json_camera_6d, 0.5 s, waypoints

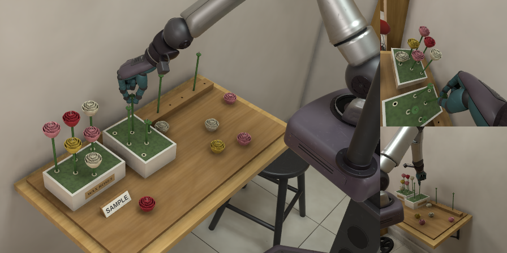R -156 -74 1430, -7 76 65, -100 -9 0, 0, tips 15 38 124, 16 54 126, 6 44 67, -10 41 60, -21 40 54. Base. Camera 1848, 7 -76 -65
{"arm": {"position": [-0.156, -0.074, 1.430], "rotation": [-0.059, 0.646, -0.761, -0.996, -0.093, -0.002], "gripper": 0.000, "thumb": [0.015, 0.038, 0.124], "index": [0.016, 0.054, 0.126], "middle": [0.006, 0.044, 0.067], "ring": [-0.010, 0.041, 0.060], "little": [-0.021, 0.040, 0.054]}, "base": [0.000, 0.000, 0.000]}

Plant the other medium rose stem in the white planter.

{"arm": {"position": [-0.161, -0.069, 1.442], "rotation": [-0.059, 0.646, -0.761, -0.996, -0.093, -0.001], "gripper": 0.000, "thumb": [0.015, 0.044, 0.122], "index": [0.017, 0.048, 0.124], "middle": [0.006, 0.044, 0.067], "ring": [-0.010, 0.041, 0.060], "little": [-0.021, 0.040, 0.054]}, "base": [-0.001, -0.001, 0.000]}
